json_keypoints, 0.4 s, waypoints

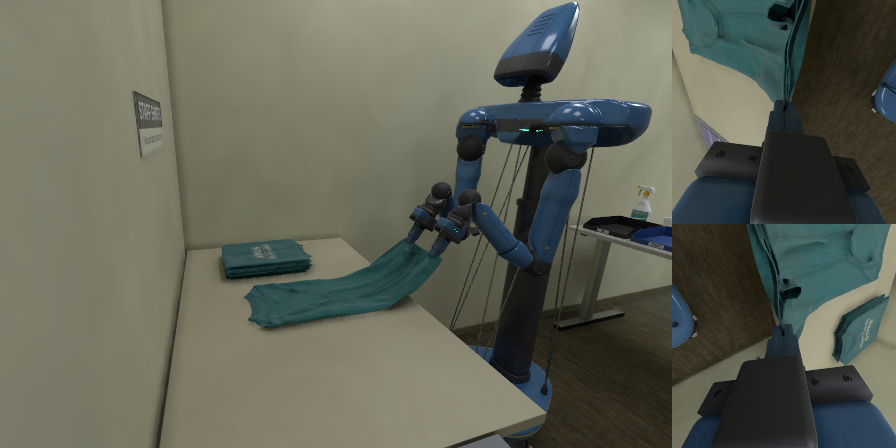R 434 -76 157, 54 0 -84, 84 -1 54, 4. L 431 75 156, 54 0 -84, -84 1 -54, 5. Base. Camera 1145 1014 571, -33 -90 -27, -94 34 3
{"right": {"points": [369.0, -76.4, 257.6, 423.7, -76.3, 150.1, 443.9, -76.5, 163.0]}, "left": {"points": [366.2, 75.4, 256.8, 420.6, 75.4, 149.1, 441.8, 75.2, 162.8]}, "base": [0.0, 0.0, 0.000]}

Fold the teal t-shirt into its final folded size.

{"right": {"points": [353.0, -75.8, 279.4, 412.3, -76.0, 174.5, 429.9, -76.1, 186.6]}, "left": {"points": [350.6, 76.5, 278.8, 407.4, 75.7, 172.3, 429.7, 75.6, 187.6]}, "base": [-0.5, 0.0, 0.000]}
